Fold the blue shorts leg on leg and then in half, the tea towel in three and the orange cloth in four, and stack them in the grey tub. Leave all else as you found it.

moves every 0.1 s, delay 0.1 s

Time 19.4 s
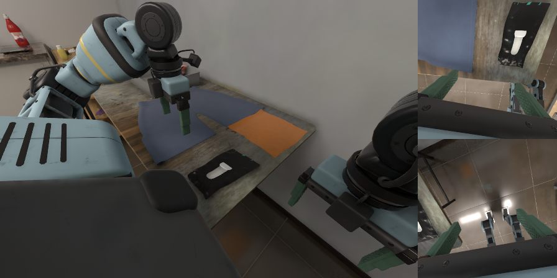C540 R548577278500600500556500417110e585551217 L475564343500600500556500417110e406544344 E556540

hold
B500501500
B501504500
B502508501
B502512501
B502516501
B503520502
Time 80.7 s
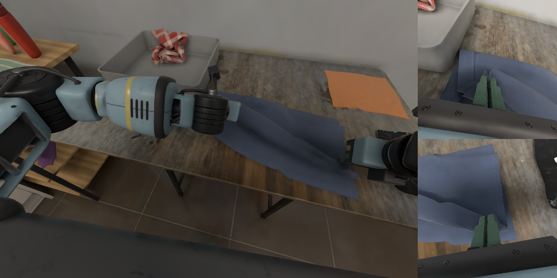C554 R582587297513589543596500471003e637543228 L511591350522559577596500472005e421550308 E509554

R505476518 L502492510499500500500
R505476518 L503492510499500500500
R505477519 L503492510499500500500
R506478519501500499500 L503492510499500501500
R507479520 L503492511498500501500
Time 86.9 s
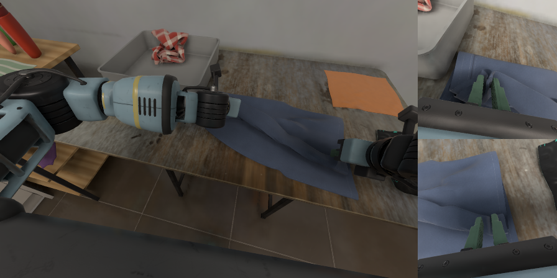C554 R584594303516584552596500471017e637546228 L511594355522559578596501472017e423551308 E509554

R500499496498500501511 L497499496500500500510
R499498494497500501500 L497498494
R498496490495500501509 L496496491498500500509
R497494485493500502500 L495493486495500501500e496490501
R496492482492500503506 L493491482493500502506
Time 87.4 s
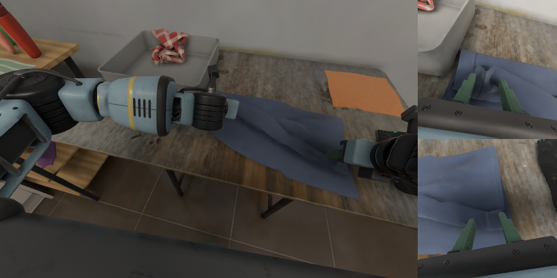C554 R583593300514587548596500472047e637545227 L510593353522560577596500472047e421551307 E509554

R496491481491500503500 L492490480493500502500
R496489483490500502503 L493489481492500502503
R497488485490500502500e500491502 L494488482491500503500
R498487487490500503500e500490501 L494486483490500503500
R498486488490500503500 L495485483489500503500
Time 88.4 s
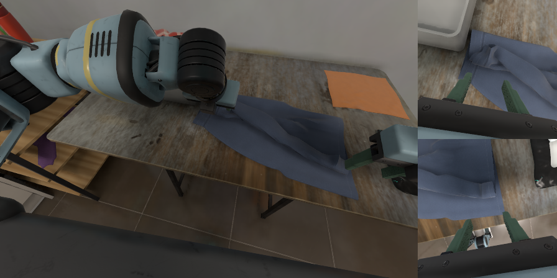C554 R581579286505598518596500472059e637538229 L504579335515583553596500472059e418538308 E509554

L500497498
hold
hold
L500500500
R499500503500501500505 L502500502499500500505
R498500507500502500500 L504501507498500501500
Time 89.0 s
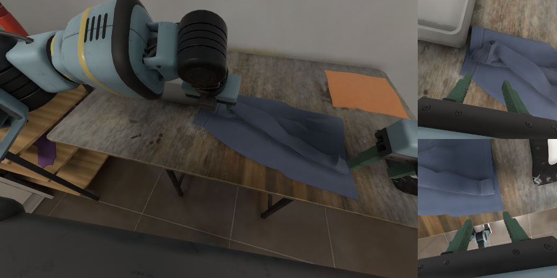C554 R581577285504599513596500472059e637537229 L503576333514587548596500472059e419537308 E509554

R498501513499503500513 L508502512497500501509
R498502518498504501500 L511502517495500501500e514497502
R498503520498504501507 L512503519495500501508
R498504521498505501500e494499516 L512504519495500502500
R498504522498505500506 L512506518495500502505
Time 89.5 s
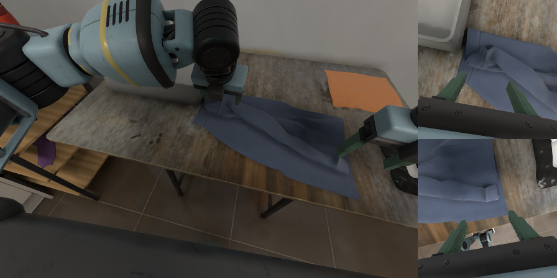C554 R580577292504599511594500466080e635538236 L508577340512590542596500472080e425536308 E509554

R499505522498505500500 L512507519495500501500
R500507521498505501503 L511507520495500501504
R502507521498505501500 L511507520495500501500
R503507521499504501500 L511507519496500501500
R503508521499504501500 L510508519496500501500
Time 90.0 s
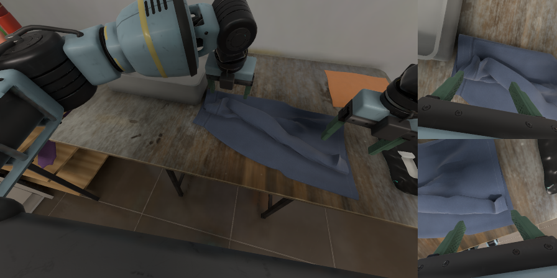C554 R579580302503600506591500458089e630539245 L514580350509594534596500472089e436538309 E509554

R503508521498505501500 L510508519496500501500
R504508522498505501500 L509508520497500501500
R505509522498505501500 L508509519497500501500
R505510521499504501500 L508510517497500501500
R504513519499504501500 L507513515498500501500
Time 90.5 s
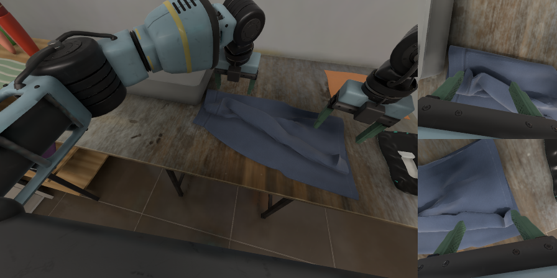C554 R582585315502600502586499449089e626541252 L519585361507596525596500472089e450540307 E509554

R504517515499503501500 L505516512498500501500
R502520509499502501500 L503519508498500501500
R501523503500501500500e499506501 L502521503498500500500
R500523498 L500522499498500500500
R499522495 L499522496497500501500
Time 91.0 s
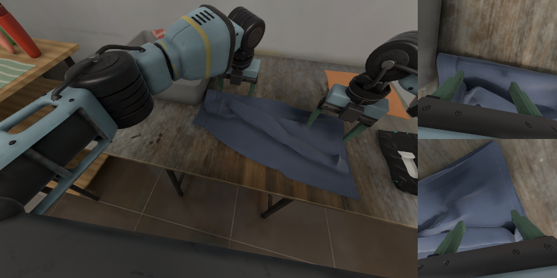C554 R583593322500600499584500445089e623544256 L522593366506598521596500472089e460543304 E509554

R496518490 L497517490496500502500
R494510484 L495509483495500502500e488504503
R492503479 L492504477494500502500e482500506
R491500477500499500500 L491502475493500502500
R492500476500498500500 L491501476492500502500
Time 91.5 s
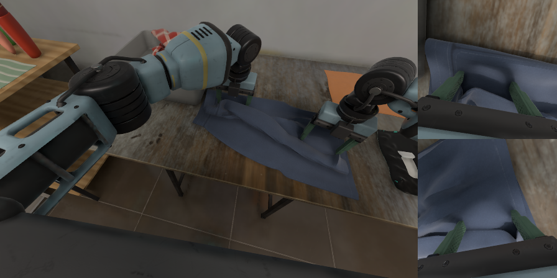C554 R581602315500600500584500445089e626547252 L520602359503599513596501472089e457547305 E509554

R492500477500497500500 L492500477492500502500
R492500480 L493500480494500502500
R493500486499498501500 L495500485496500501500
R496500492499498501500 L496500492497500500500
L499500496
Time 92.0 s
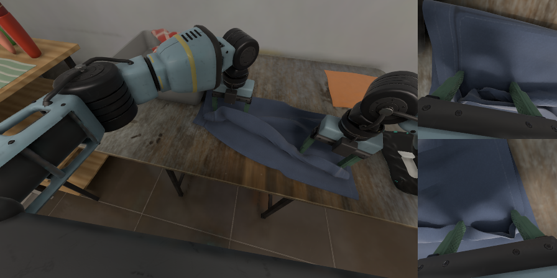C554 R577602304500600500586500449089e629547247 L516602348500600502596501472089e450548307 E509554

R500500499 L500500499
hold
hold
hold
R499500497500499500500 L500500495
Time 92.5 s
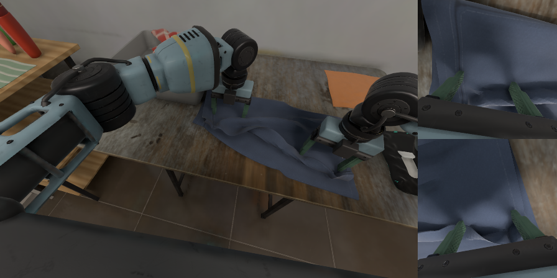C554 R576602303500600500586500450089e629547247 L515602347500600500596500472089e449548307 E509554

R497500494 L500500489
R496500492500498500500 L500501484
R496500490500497500500 L501501481
R496500489500497500500 L500501479500501500500
R496501488500497500500 L500500478
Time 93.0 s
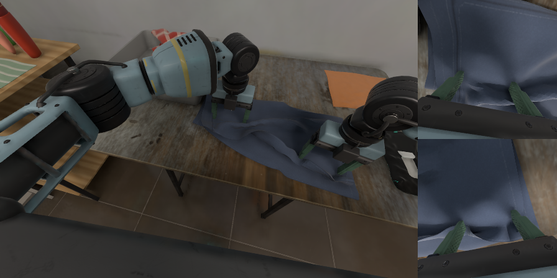C554 R575602300500600500588500452089e630547246 L515602341500600500596500472089e446550307 E509554

R495501488500497500500 L500500478499502501500e493498501
R495500488500497500500 L500500479
R496500488500497499500 L500499479500502500500
R496500489500497500500e502495497 L500500478
R495500489499498500500e503495497 L500500478499502500500
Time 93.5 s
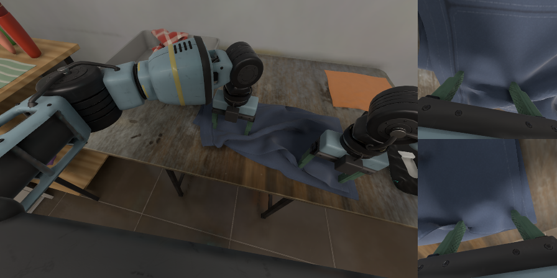C554 R572602294500600501590500457089e631548243 L515602329500600501595500469089e441550308 E509554

R495500488499498500500e502498497 L501500478499502500500
R495500488500497500500e501501497 L502500479500502500500
R496500488500497500500 L501501479500503500500
R496500488500498500500 L500501478
R496500488 L499499479499502500500
